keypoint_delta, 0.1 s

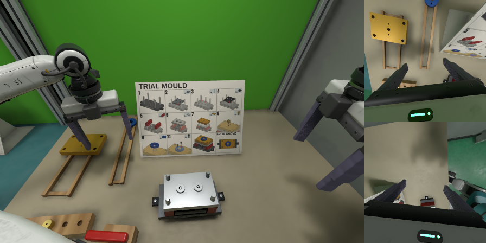R 305 289 213, 0 100 0, -22 0 -98, 128. L -242 365 339, 0 100 0, 94 0 34, 121. Base. Camera 510, 0 64 77, 100 0 0

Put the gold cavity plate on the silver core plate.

R500500500501500500501500500 L456498523475500535524499464
